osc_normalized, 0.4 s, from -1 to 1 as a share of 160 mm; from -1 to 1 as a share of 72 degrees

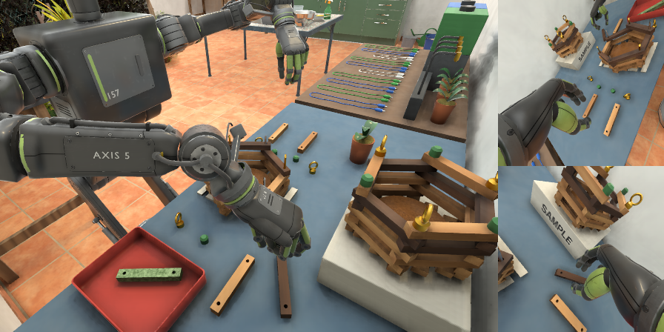R 633 -129 86, -1 -1 -100, 93 36 -2, 33, tips 15 23 124, 24 71 125, 6 71 125, -10 40 66, -22 39 60. L 405 327 202, -1 -1 -100, -82 57 0, 34, tips 15 -22 124, 24 -71 125, 6 -71 125, -10 -41 66, -21 -39 59. Base. Camera 758 -379 482, -45 64 -62, 83 56 -3

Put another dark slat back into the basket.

[0.088, -0.020, -0.222, 0.002, -0.001, 0.139, 0.31, 0.000, 0.000, 0.000, 0.000, 0.000, 0.000, 0.000, 0.000, 0.000, 0.000, 0.000, 0.000, 0.000, 0.000, 0.000, 0.000, 0.000, 0.000, 0.000, 0.000, 0.000, 0.29, 0.000, 0.000, 0.000, 0.000, 0.000, 0.000, 0.000, 0.000, 0.000, 0.000, 0.000, 0.000, 0.000, 0.000, 0.000, 0.000, 0.000, 0.000]
